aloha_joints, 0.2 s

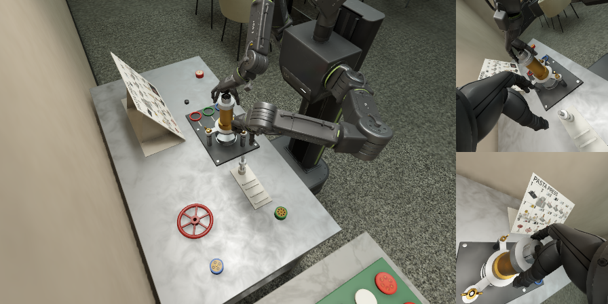R joints 155 -8 -138 108 121 -59 119, 455 -18 231, 1 1 -100, 76 -65 0, 81, tips 12 -8 103, 20 84 106, 5 88 105, -8 34 54, -18 33 49. L joints 110 54 -97 94 131 -74 -52, 487 178 249, 0 0 -100, 2 100 0, 66, tips 12 0 105, 20 -79 106, 5 -79 106, -8 -34 56, -18 -33 50. Torso joints 592. Base. Camera 816 653 916, -29 -53 -80, -88 48 0
[1.913, 0.938, -1.685, 1.648, 2.285, -1.297, -0.908, 0.82, 0.012, 0.000, 0.105, 0.020, -0.079, 0.106, 0.005, -0.079, 0.106, -0.008, -0.034, 0.056, -0.018, -0.033, 0.050, 2.710, -0.135, -2.402, 1.888, 2.108, -1.032, 2.083, 1.00, 0.012, -0.008, 0.103, 0.020, 0.084, 0.106, 0.005, 0.088, 0.105, -0.008, 0.034, 0.054, -0.018, 0.033, 0.049, 0.592, 0.000, 0.000, 0.000]

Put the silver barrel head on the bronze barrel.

[1.908, 0.935, -1.685, 1.639, 2.286, -1.299, -0.915, 0.82, 0.012, 0.000, 0.105, 0.020, -0.079, 0.106, 0.005, -0.079, 0.106, -0.008, -0.034, 0.056, -0.018, -0.033, 0.050, 2.674, -0.112, -2.376, 1.881, 2.044, -1.031, 2.063, 1.00, 0.012, -0.008, 0.103, 0.020, 0.087, 0.105, 0.005, 0.088, 0.105, -0.008, 0.034, 0.059, -0.017, 0.032, 0.050, 0.592, 0.000, 0.000, 0.000]
